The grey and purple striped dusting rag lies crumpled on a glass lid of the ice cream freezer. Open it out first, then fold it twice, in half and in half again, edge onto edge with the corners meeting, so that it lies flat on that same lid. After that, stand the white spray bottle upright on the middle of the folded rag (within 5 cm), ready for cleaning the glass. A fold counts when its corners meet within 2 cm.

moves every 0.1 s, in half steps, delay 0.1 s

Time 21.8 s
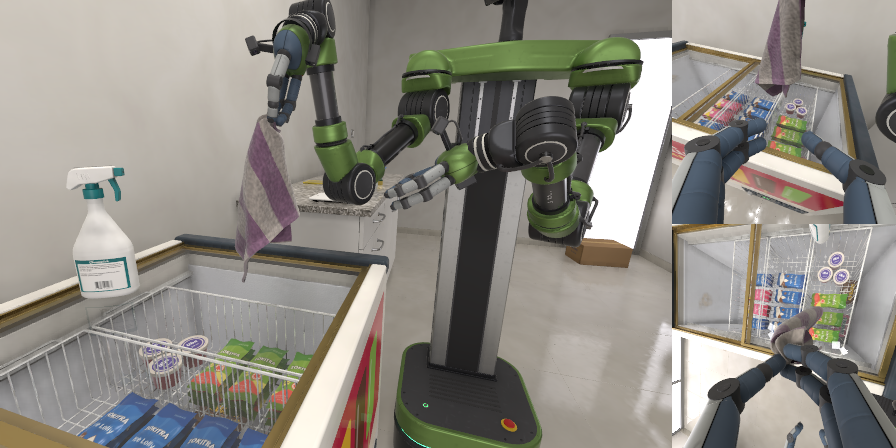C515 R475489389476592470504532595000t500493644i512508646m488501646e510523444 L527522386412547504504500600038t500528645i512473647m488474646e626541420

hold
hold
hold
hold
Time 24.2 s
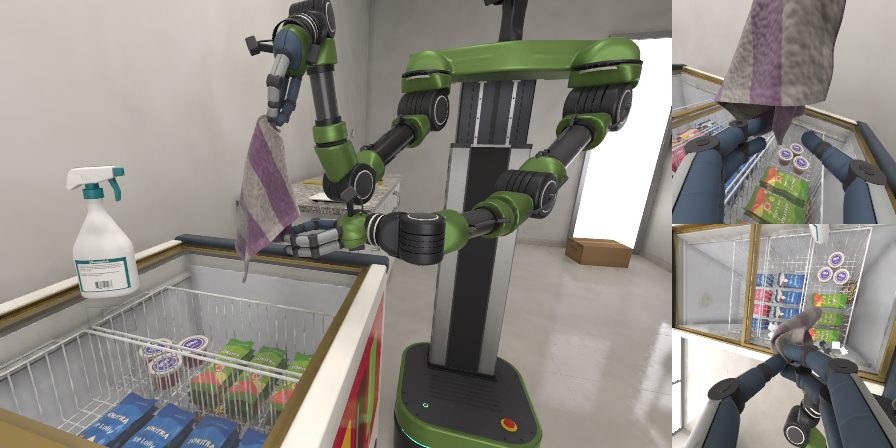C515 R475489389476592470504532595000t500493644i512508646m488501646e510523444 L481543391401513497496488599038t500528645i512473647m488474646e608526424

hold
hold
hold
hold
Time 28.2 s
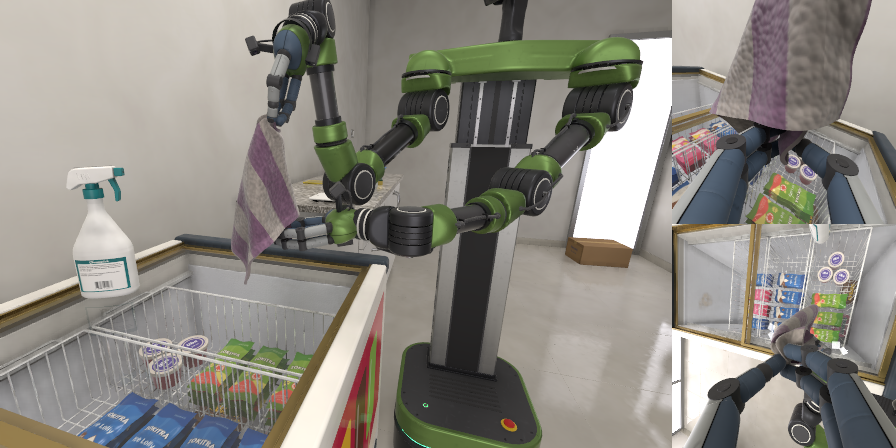C515 R475489389476592470504532595000t500493644i512508646m488501646e510523444 L476541389402514487485488598000t500507646i512494648m488498647e606525426

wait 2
R490502478 L513490523493500494500
R477508456500502500500 L522482543485500487500
R461516441500504500500 L534474550478500482500
R452518445500504500500 L542470542473500480500
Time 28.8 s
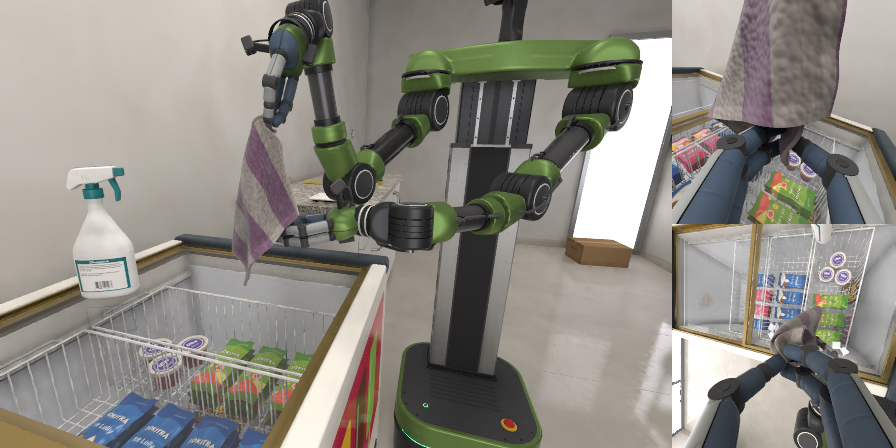C515 R472490384476593471504531595000t500493644i512508646m488501646e510522442 L478540393403518486485493599000t500507646i512494648m488498647e609533431

R443524458500506500500 L547468524471500476500
R435526471500506500500 L548466508468500475500
R431530484500508500500 L546460494468498473500
R429530494500508500500 L542456485468498473500
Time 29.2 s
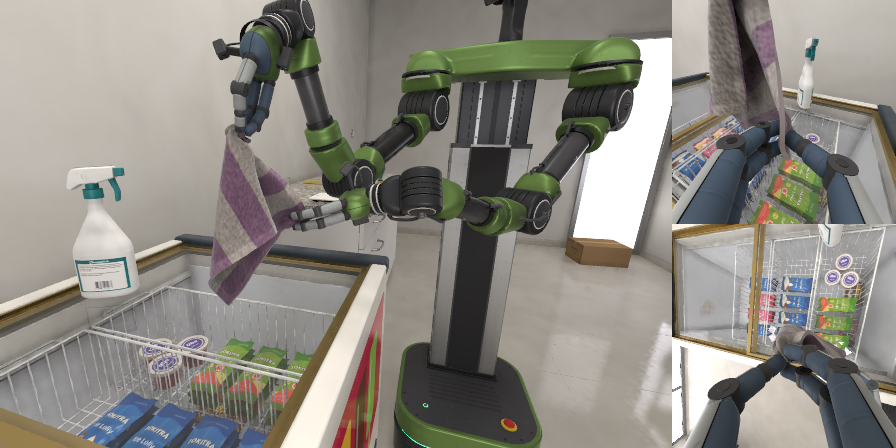C515 R461495377476593472508530595000t500493644i512508646m488502646e509520443 L486535397406528482486513598000t500507646i512494648m488498646e613538434

R429530504500510500500 L534452478470498474500
R432530514500508500500 L526448470470500474500
R431530523500508500500 L518442463470500474500
R434532529501508502500 L512438459470500474500
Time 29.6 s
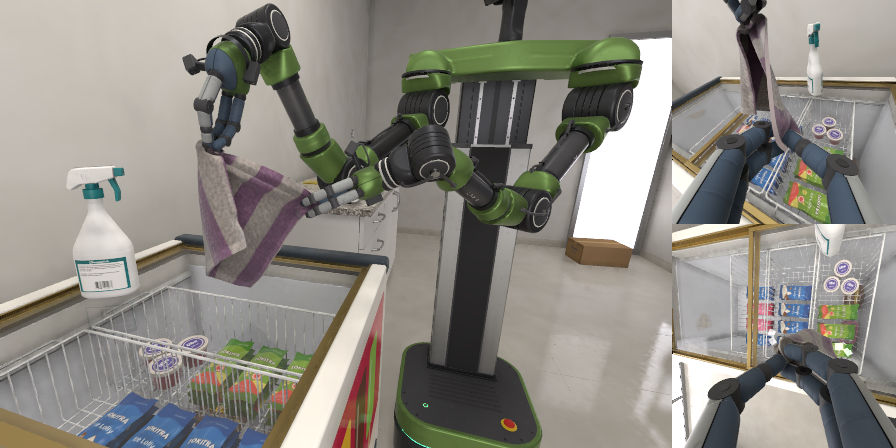C515 R449501378475593474513530595000t500494644i512508646m488502646e505520447 L491527392411538475488533594000t500507646i512494648m488498646e609533431

R442532536500508500500 L506436455470498474500
R452530540502508499500 L500436453469498472500
R461528545502508499500 L495436452468500473500
R470526545501508502500 L491438453470500474500
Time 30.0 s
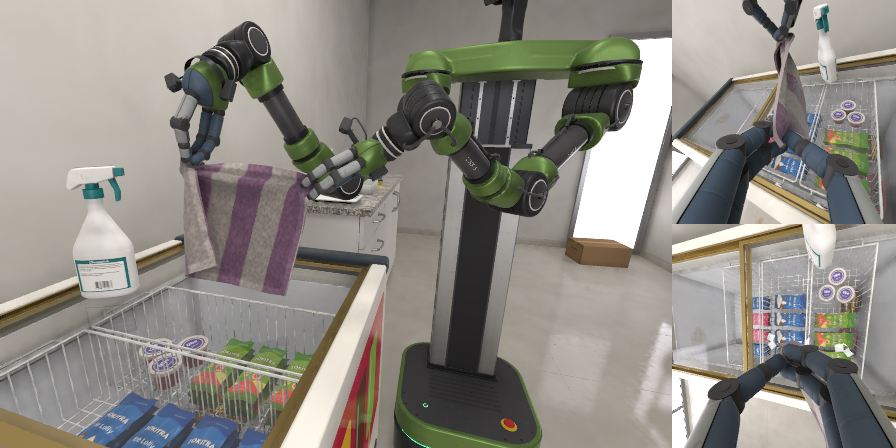C515 R439507384475594476518529594000t500494644i512508646m488502646e502522451 L491517384418547467494551586000t500507646i512494648m488498646e602520427

R480518533501506502500 L495456467479500483500
R491508519 L501474484
L507490497496500497500
hold
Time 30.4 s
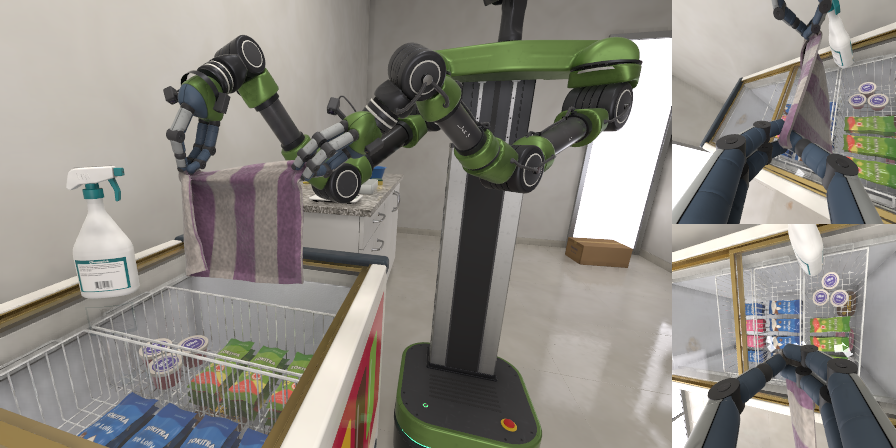C515 R436510388474594477520529594000t500494644i512508646m488501646e502524454 L489510378422550461500561579000t500507646i512494648m488498646e598512426

L507498501
hold
L505498502
hold
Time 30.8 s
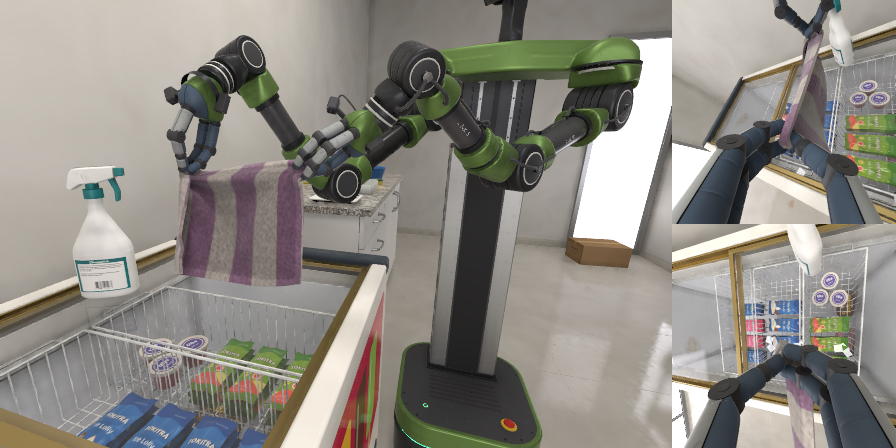C515 R436510388474594477520529594000t500494644i512508646m488501646e502524454 L489510378423550461500561579000t500507646i512494648m488498646e598511426

hold
hold
hold
hold
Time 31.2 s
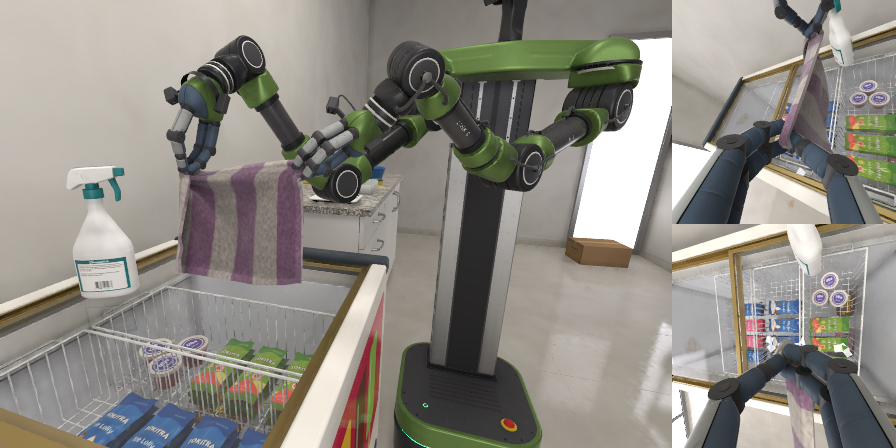C515 R436510389474594477520529594000t500494644i512508646m488501646e502524454 L489510378423550461500561579000t500507646i512494648m488498646e598511426

hold
hold
hold
hold
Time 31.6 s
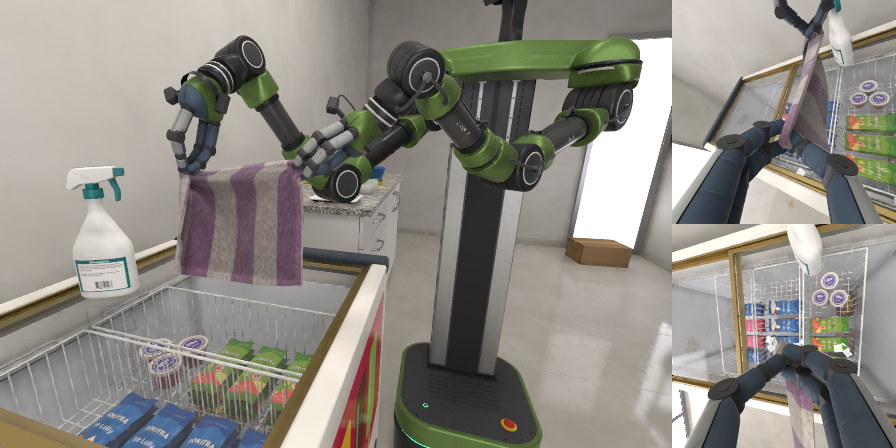C515 R436510389474594477520529594000t500494644i512508646m488501646e502524454 L489510378423550461500561579000t500507646i512494648m488498646e598511426

hold
hold
hold
hold
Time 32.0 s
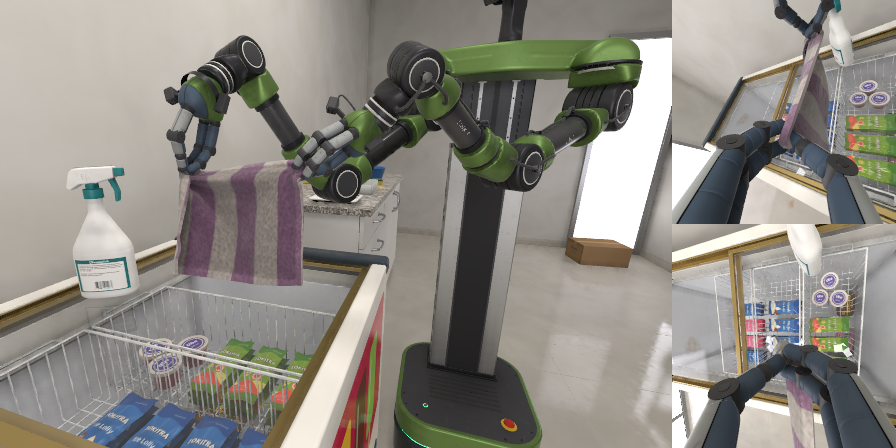C515 R436510389474594477520529594000t500494644i512508646m488501646e502524454 L489510378423550461500561579000t500507646i512494648m488498646e598511426

hold
hold
hold
hold
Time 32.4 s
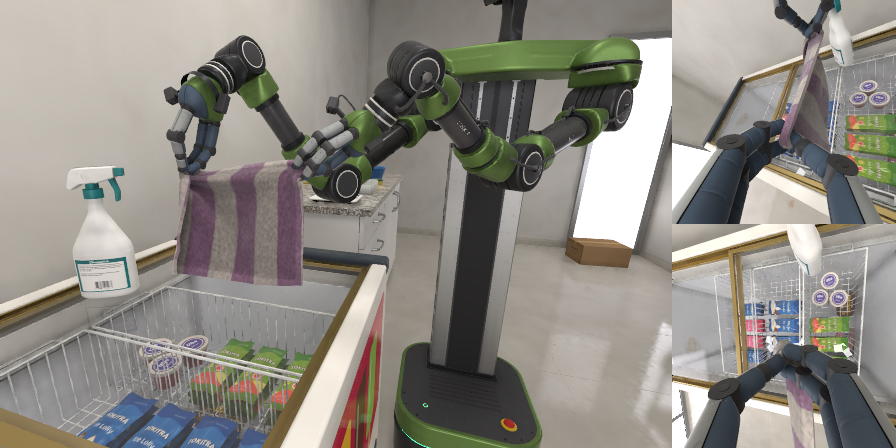C515 R436510389474594477520529594000t500494644i512508646m488501646e502524454 L489510378423550461500561579000t500507646i512494648m488498646e598511426

hold
hold
hold
hold
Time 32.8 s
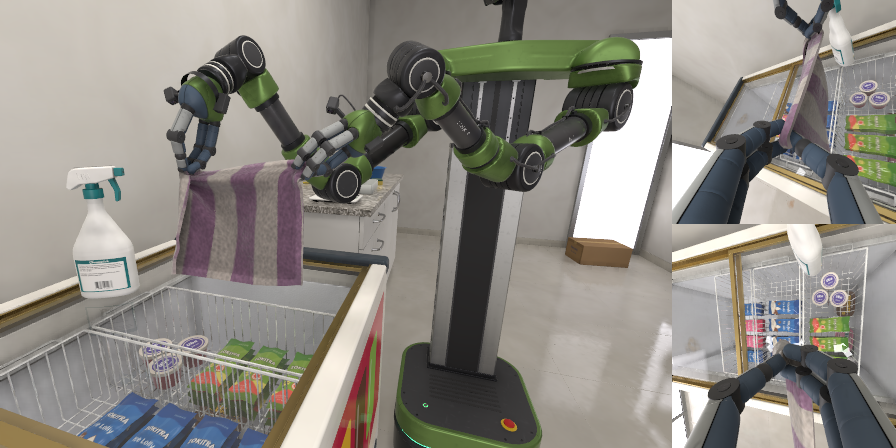C515 R436510389474594477520529594000t500494644i512508646m488501646e502524454 L489510378423550461500561579000t500507646i512494648m488498646e598511426

hold
hold
hold
hold
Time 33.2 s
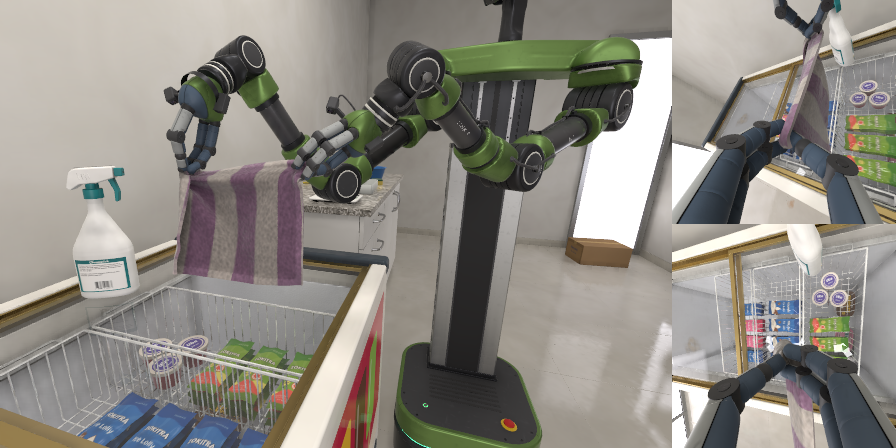C515 R436510389474594477520529594000t500494644i512508646m488501646e502524454 L489510378423550461500561579000t500507646i512494648m488498646e598511426

hold
hold
hold
R504534505 L512526501503500501500
R511570506 L514554502
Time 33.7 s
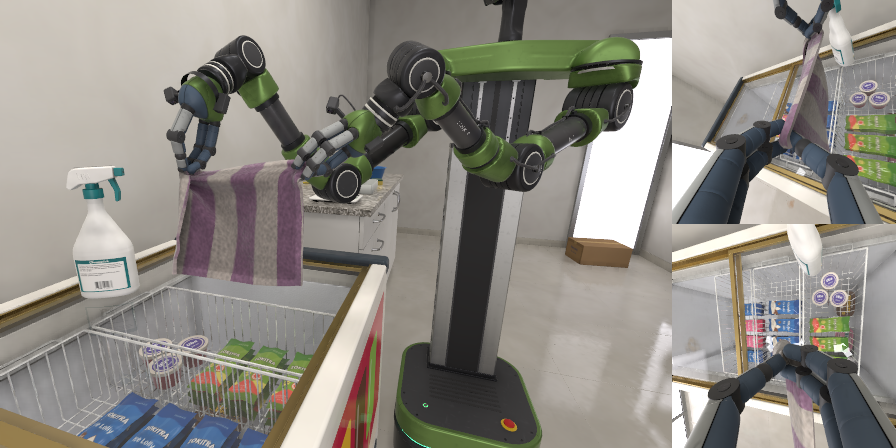C515 R436510389474594477520529594000t500494644i512508646m488501646e502525454 L489510378423550461500561579000t500507646i512494648m488498646e598512426

R516600506 L519578502504500500500
R518602511 L519580509505500497500
R522590534 L525572530510500498500
R527574558500500500500 L528558555512500497500
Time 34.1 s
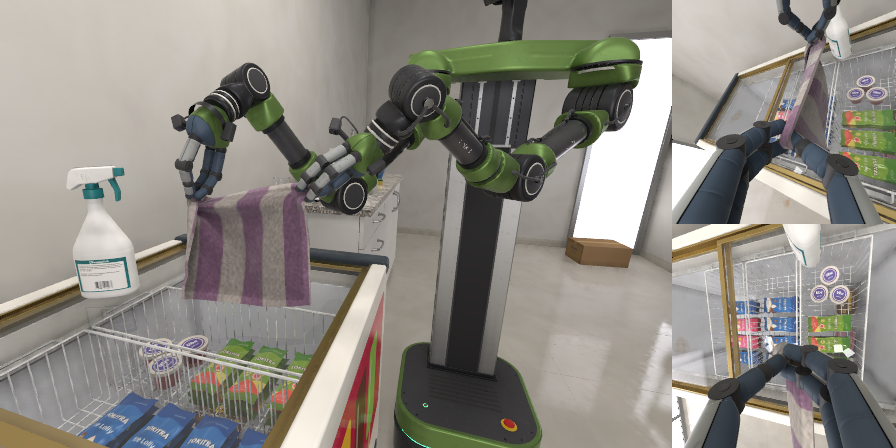C515 R438526389474594477520528594000t500494644i512508646m488501646e509537459 L491523379423552462501559581000t500507646i512494648m488498646e602520427

R527554582502500499500 L531546580514502496500
R527542596 L533536595515502495500
R527538600504500498500 L532536597519502493500
R525542596505500497500 L532544593523502492500
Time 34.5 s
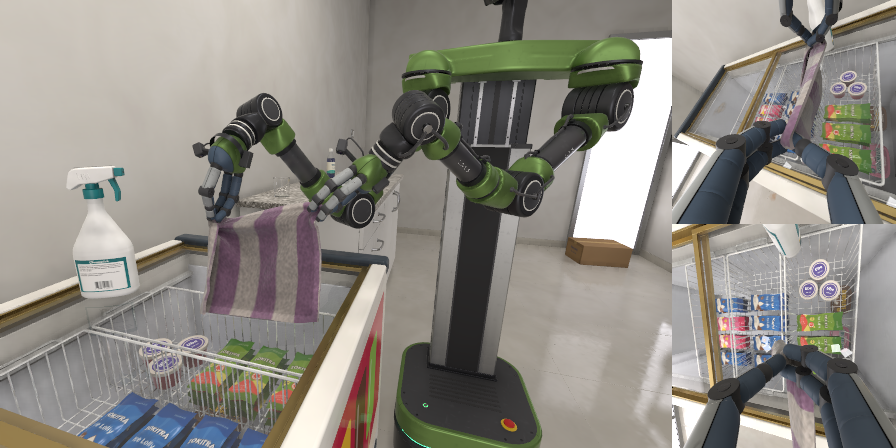C515 R443535403475594477520528594000t500494644i512508646m488501646e515547468 L496531392425557467503552585000t500507646i512494648m488498646e605530434

R524552588506498495500 L529556586526502490500
R522562580508498494500 L528566578529502491500
R520568575508498494500 L526574574531502490500
R519570573508498494500 L524576570531502490500
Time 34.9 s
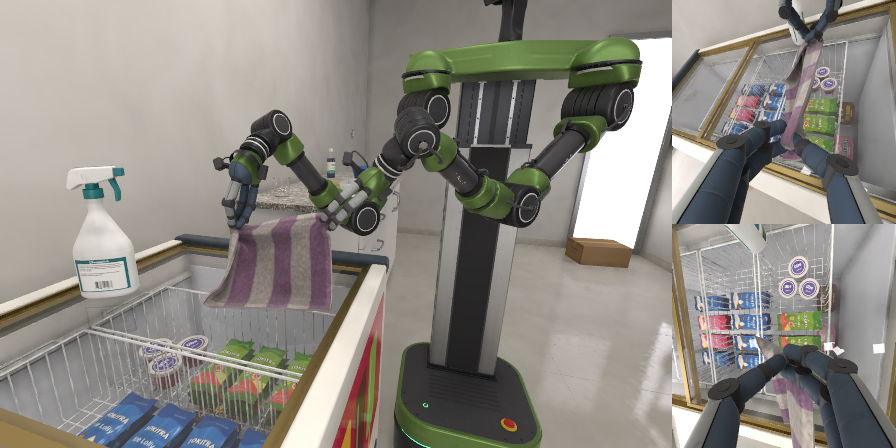C515 R447545417478596480520524595000t500494644i512508646m488501646e520554477 L500541407428566477506539592000t500507646i512494648m488498646e609537439

R520572570507496492500 L525580568530502488500
R519574568507496492500 L524582566528502489500
R518576567509498491500 L524584566529502491500
R519576564510498493500 L522584565529502491500
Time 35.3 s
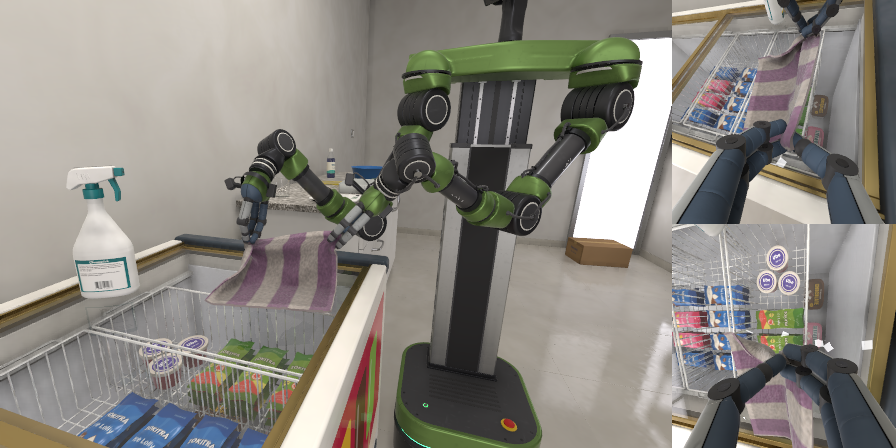C515 R451558429483597484520520596000t500494644i512508646m488501646e527560484 L503555418433573489509523597000t500507646i512494648m488499646e613543442

R516568559510498493500 L522578561527502492500
R516560552508496494500 L517568551523500492500
R511546541506498495500 L517554541519500493500
R508534532505498496500 L513540532515500495500
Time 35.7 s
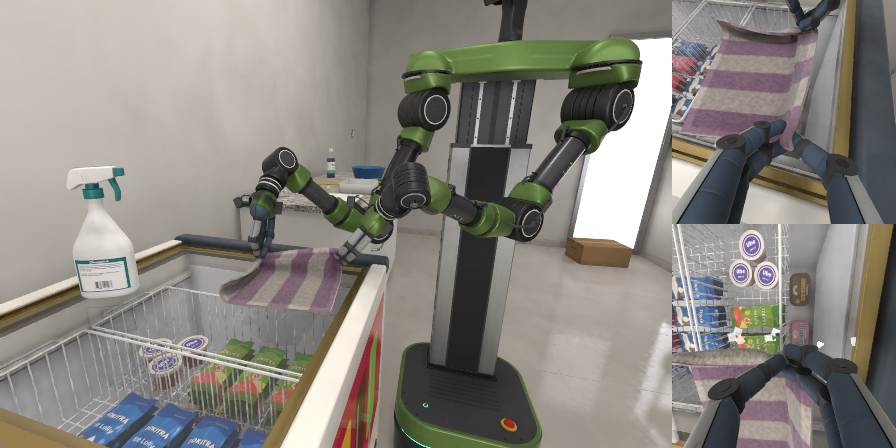C515 R453569439488599488519514597000t500494644i512508646m488501646e532563489 L506569428437578500510508599000t500507646i512494647m488499646e616547445

R507518519 L509524520
hold
R502500504
hold
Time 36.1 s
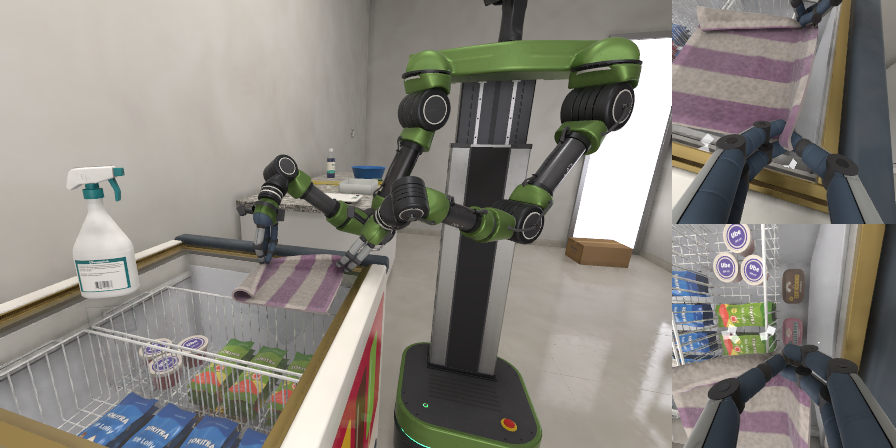C515 R454573442490599490519512597000t500494644i512508646m488501646e533563490 L507573431439579504510503599000t500507646i512494647m488499646e617547446

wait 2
Rt500525483i500479488m500480488 Lt500471481i500524486m500520488
Rt500508494i500495496m500498496 Lt500490492i500506494m500502495
Rt500486500i500513500m500517500 Lt500513499i500485499m500483500
Rt500477501i500520500m500525501 Lt500522500i500478499m500476500
Rt500474503i500521501m500528502 Lt500526501i500476500m500472502
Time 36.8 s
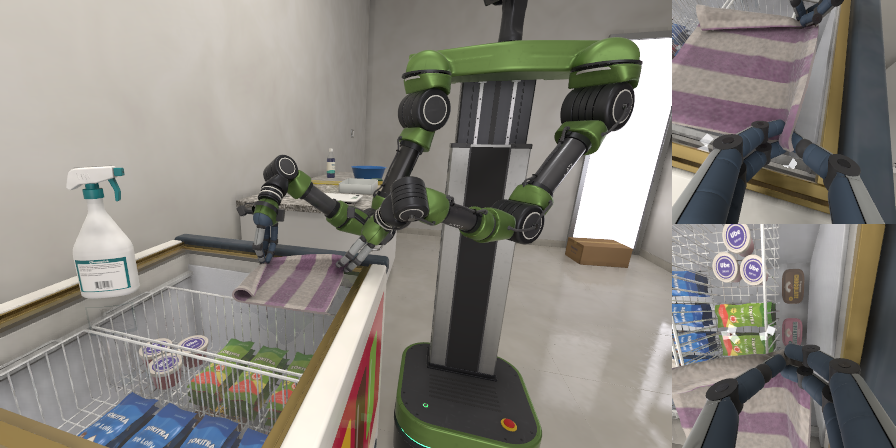C515 R454573442490599490519512597003t500490643i512513646m488507645e533563490 L507573431439579504510503599002t500510644i512489646m488493645e617548445

Rt500485502i500513501m500523501 Lt500517501i500485500m500481501
Rt500495500i500505500m500511500 Lt500505500i500494500m500492500
Li500500501m500499500
Rt500502500i500499500 Lt500495499i500503499m500505499
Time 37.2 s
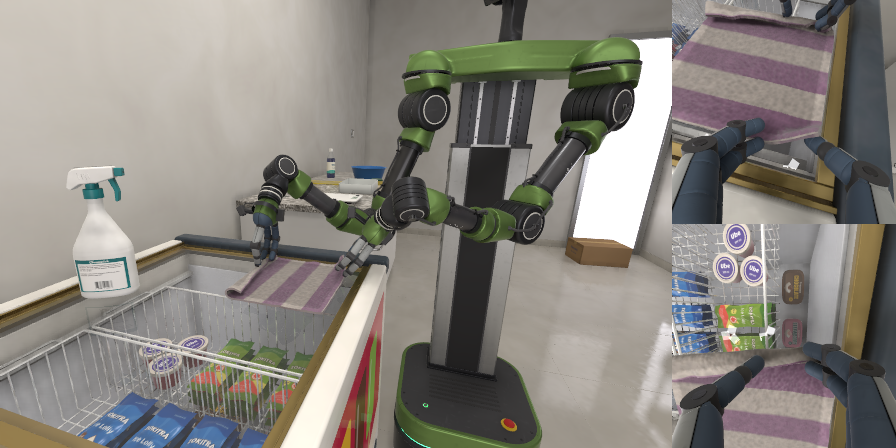C515 R454573442490599490519512597043t500470645i512529647m488531646e533563490 L507573431439579504510502599043t500531645i512471646m488471646e617548445

Rt500508498i500494499m500494499 Lt500488497i500509498m500511498
Rt500515496i500488497m500488498 Lt500481494i500515496m500516496
Rt500518494i500485496m500484497 L503498501t500503501i500498501m500497501
R496482502t500511497i500490498m500490498 L518486500
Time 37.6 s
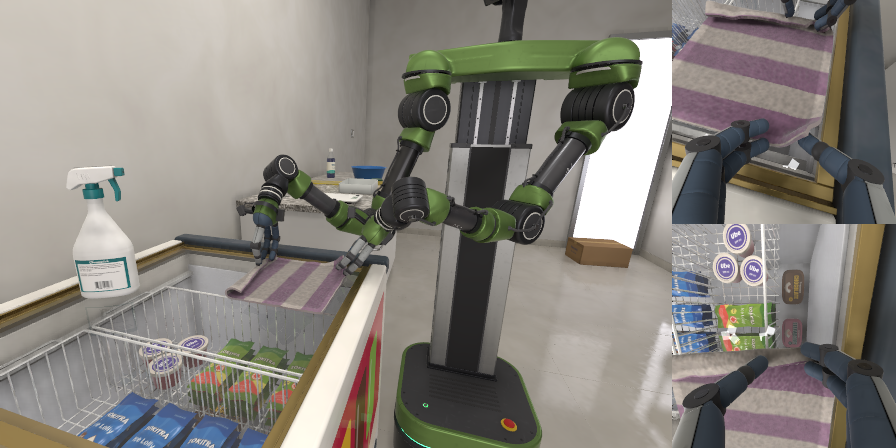C515 R454573442490599490519512597026t500480643i512522645m488525645e533563490 L507573431439579505510502599019t500517642i512481644m488482644e617548446

R488454503t500503500i500496500m500495500 L546464498
R482428500t500486505i500510503m500508503 L553438491
R481416491t500483505i500513503m500511503 L540418477
R485422472504502498500 L503422459501500502500
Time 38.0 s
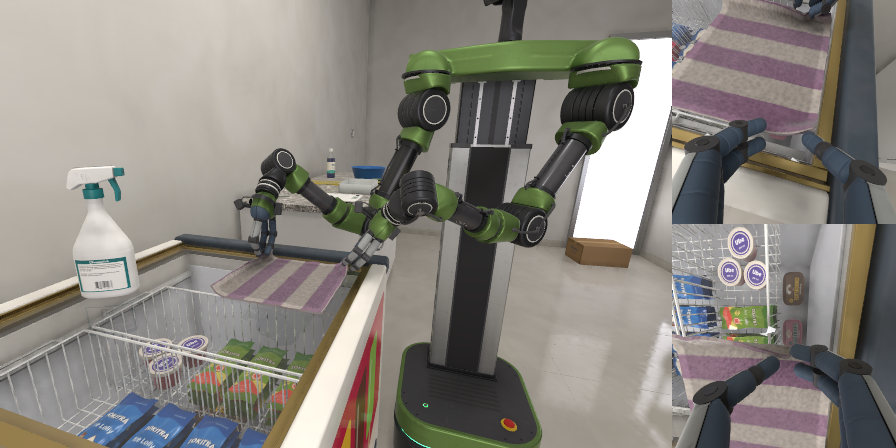C515 R452565442490599490519512597022t500481643i512519645m488521645e527560488 L514566430438579504510503599039t500529645i512472647m488472647e620550445

R487440449508504498500 L469444439501498502500
R490462427514506498500t500498500m500502500 L445474424502496504500
R495480414519508498500 L431490419500494504500
R499488428517508499500 L443498434500496504500
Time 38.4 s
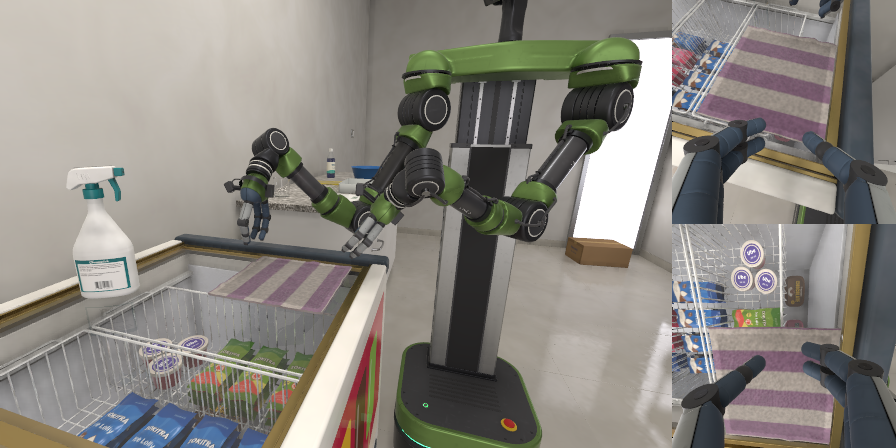C515 R449556432491599496521506597040t500471646i512527647m488528647e519554479 L508558419437578504509502600040t500529645i512472647m488472647e612540437

R504494456 L467498462
L490498487499498503500
hold
R502496504
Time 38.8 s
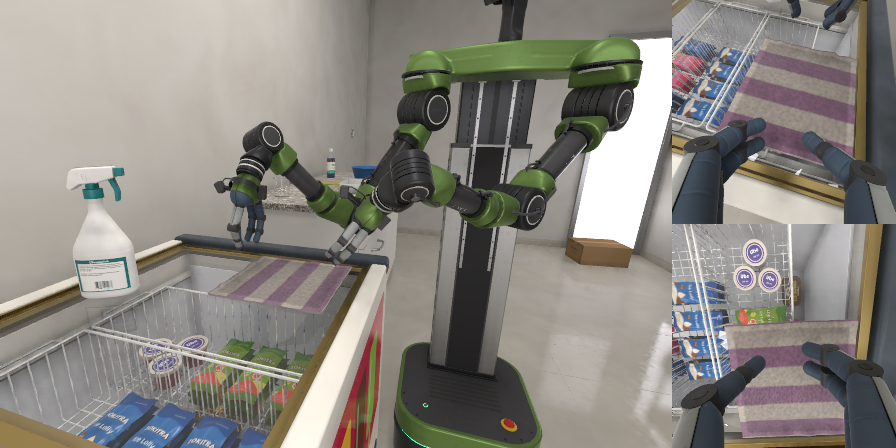C515 R449555425491600502524500597040t500471645i512528647m488528647e518552475 L501558412436577503507502600040t500529645i512472647m488472647e609535435

hold
R502498499
L503500501
R502498499 L502502499
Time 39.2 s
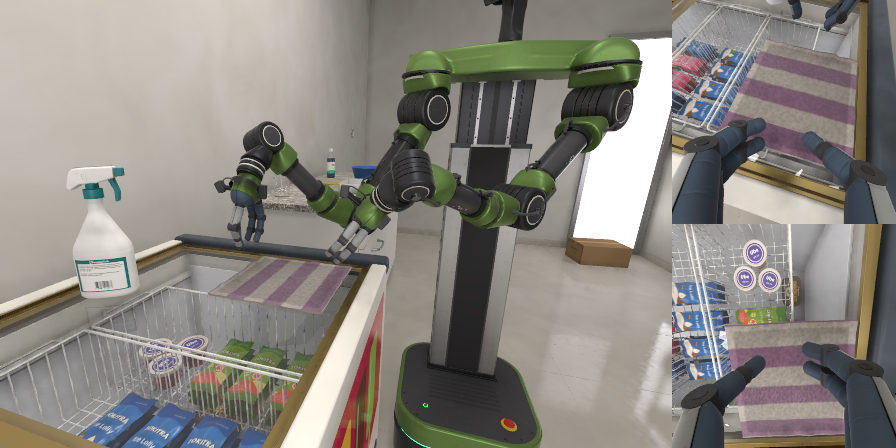C515 R449555425491600502524500597040t500471645i512528647m488528647e518552474 L501558412436577503507502600040t500529645i512472647m488472647e609536435

hold
hold
R503498501
hold
hold
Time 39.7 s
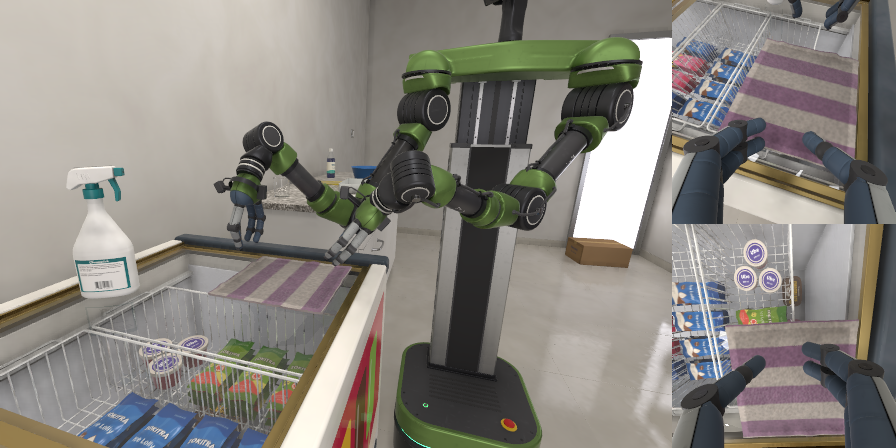C515 R449555425491600502524500597040t500471645i512528647m488528647e518552474 L501558412436577503507502600040t500529645i512472647m488472647e609535435

R507538506499504494500 L488526503491510491500
R510578511498506486500 L476554505485520483500
R510598513497506484500 L469570505482524480500
R507586510497504488500 L476570505483520483500
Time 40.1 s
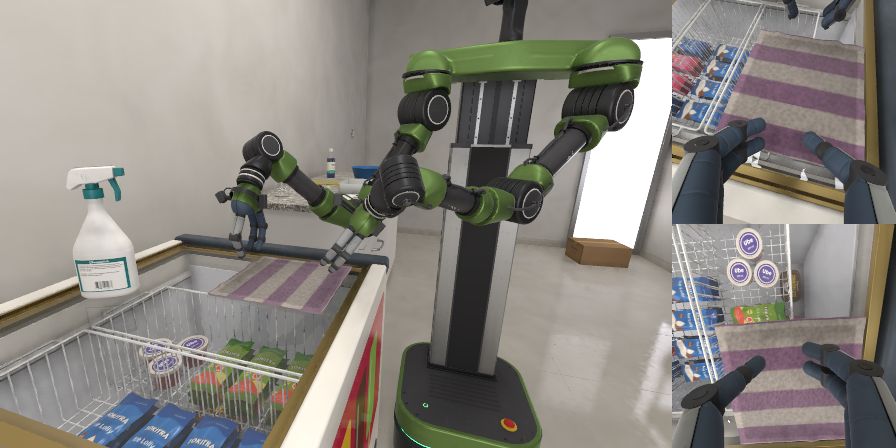C515 R450566426498600501527500596040t500471645i512528647m488528647e521555477 L498566412442581503516508598040t500529645i512472647m488472647e604528434

R507564506 L488558503489512490500
R506544504499502498500 L497544504
R505524502 L504526503
hold
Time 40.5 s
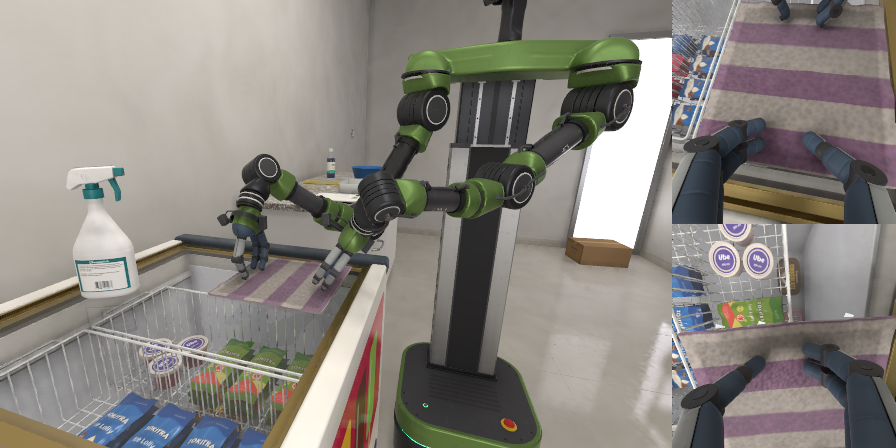C515 R450575426500600500528500596040t500471645i512528647m488528647e524557479 L496575413446584502522512597040t500529645i512472647m488472647e600523434

R501502502
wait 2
Rt500504500i500496500m500496500 Lt500497500i500504500m500504500
Rt500505500i500495500m500495500 L503500501497500499500t500496500i500505500m500505500
L503500501496500500500t500496500
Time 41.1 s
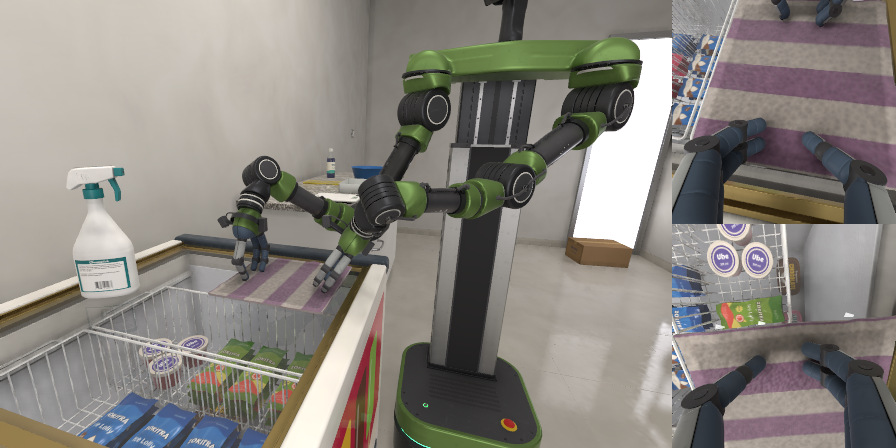C515 R450575426500600500528500596035t500474645i512525646m488526646e524557479 L496575413446584502522512597036t500527645i512474647m488474647e600523434

Rt500504500i500496500m500495500 Lt500496500i500505500m500505500
Rt500504500i500496500m500495500 L504500503495500503500t500496500i500505500m500505500
Rt500504500i500496500 L504500503494500501500t500496500i500505500m500505500
Rt500504500i500496500m500496500 L504500503494500501500t500496500i500505500m500505500
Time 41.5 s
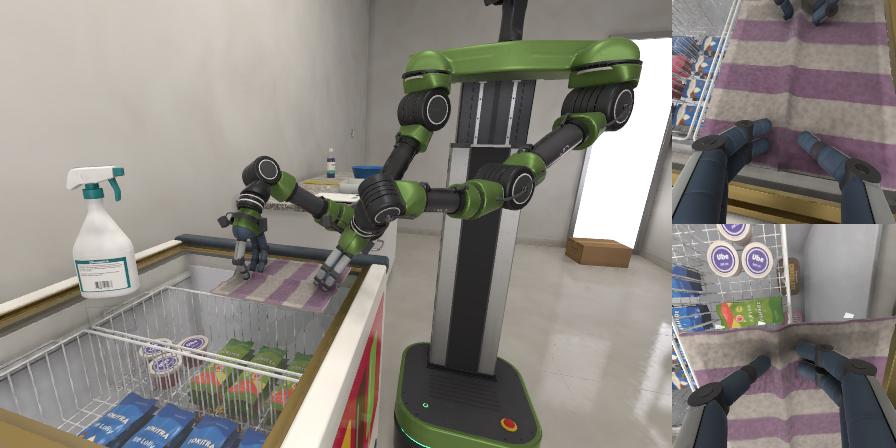C515 R450575426500600500528500596025t500478645i512520646m488521646e524557479 L496575413445584499522515596026t500522645i512480647m488479647e600524435

Rt500504500i500496500m500496500 L503500501494498501500t500496501i500505500m500505500
R503500501502500499500t500504500i500496500m500496500 L503500501492498502500t500496501i500505500m500505500
Rt500504500i500496500m500496500 L504500503492500502500t500496500i500505500m500505500
Rt500504500i500496500m500496500 L504502503492500502500t500495500i500505500m500505500
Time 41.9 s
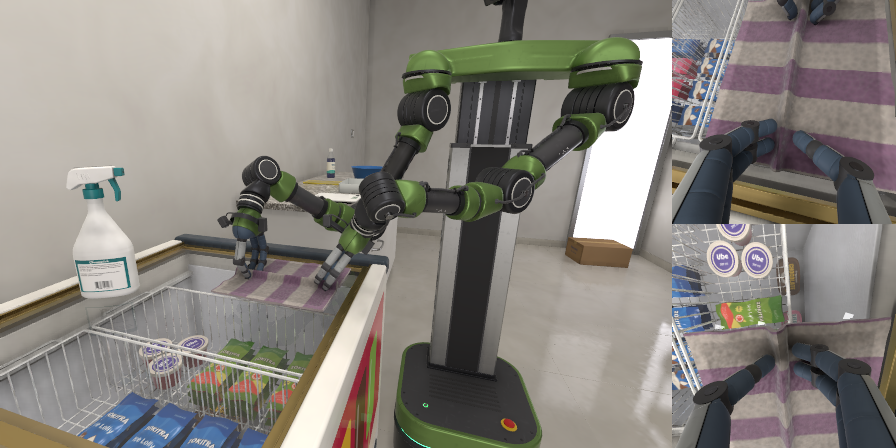C515 R450575426501600501528499596016t500483645i512516646m488516646e524557479 L496575413445583495521519596016t500517645i512485647m488484647e601526436

Rt500504500m500496500 Lt500495500i500505500m500505500
Rt500504500i500496500m500496500 Lt500496500i500505500m500505500
Rt500504501m500496501 Lt500496500i500505500m500506500
Rt500504501i500497501m500496501 Lt500496500i500505500m500506500
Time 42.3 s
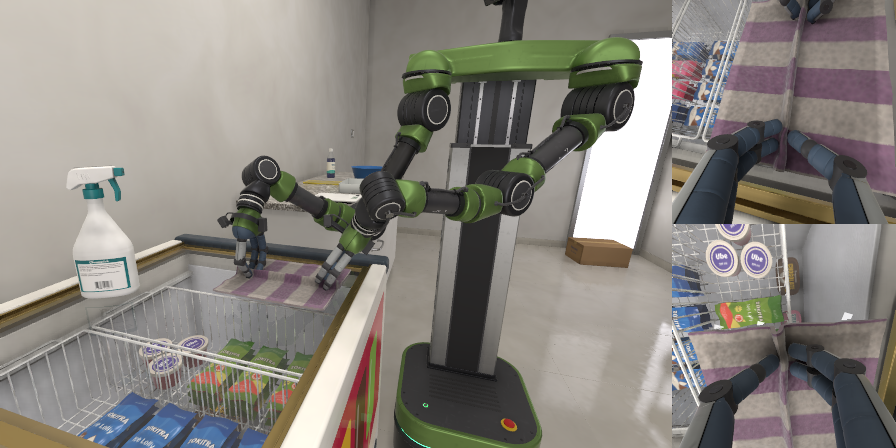C515 R450575426501600501528499596008t500487645i512512646m488512646e524557479 L496575413444583493521522595006t500512645i512491647m488488647e602528437

Rt500504500i500497500m500495500 Lt500496500i500505500m500506499
Rt500505500i500496501m500494500 Lt500495500i500506500m500507499
Rt500506500i500495500m500494500 Lt500495500i500506500m500502500
Ri500495500m500494499 Lt500496499i500507499m500502499
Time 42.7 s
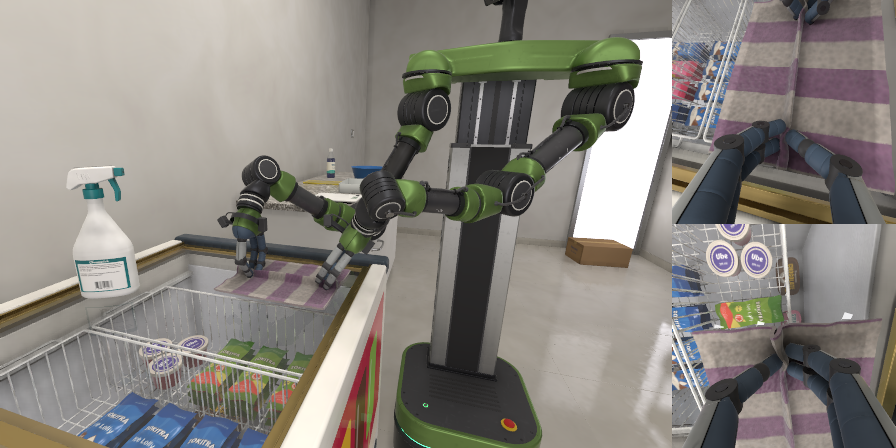C515 R450575426501600501528499596002t500490646i512510647m488509648e524557479 L496575413444583493521522595001t500510647i512494648m488490648e602528437

Rt500501499i500494499m500495499 Lt500486493i500512494m500512495
Ri500493499m500497498 Lt500474485i500522488m500522490
Ri500492499 Lt500466477i500528482m500529484
Li500528483m500528485
Rt500510496i500493497m500492497
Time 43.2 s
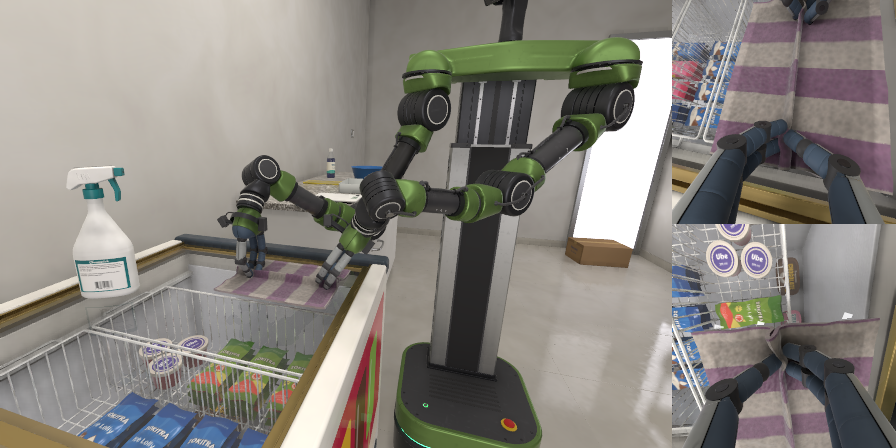C515 R450575426501600501528499596002t500488646i512506648m488508647e524557479 L496575413444583493521522595000t500507645i512495647m488492647e602528437

R500498500498500501500t500522489i500484491m500483492 L502496499498502501500t500469479
R498470492489502505500t500532480i500476485m500475486 L497470488488504503500
R495436485477506508500t500533478i500474484m500474485 L492438473479506508500
R492410477469510510500 L488410461470508512500
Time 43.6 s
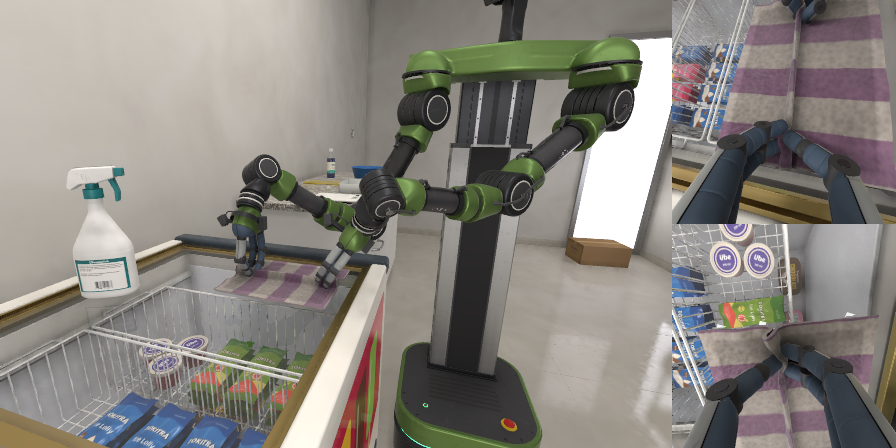C515 R450571425499600496529504596000t500491645i512505647m488506646e524557479 L495571411443581490522527594000t500508645i512495647m488493647e601527437

R493402475468510511500 L489402457468510511500
R491404471469512510500 L487404453468512511500
R491408467472512511500 L484408448472512511500
R490412465472514511500 L481412440474512510500
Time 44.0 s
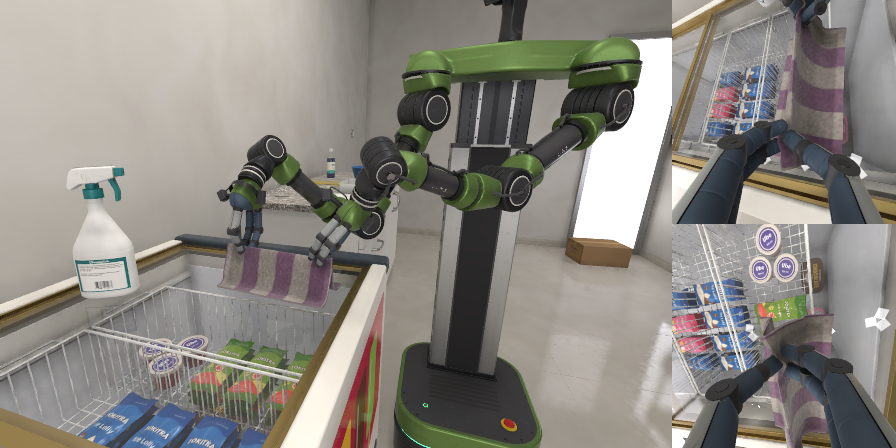C515 R448555419491597478535524591000t500491645i512505646m488506646e521555479 L492554402436574480526546585000t500507645i512495647m488493647e599523435

R491418467474514510500 L482418442476512509500
R499440483476512509500 L491440462477512508500
R509468505482510508500 L504470489480510509500
R521510536487506506500 L520512524487508506500
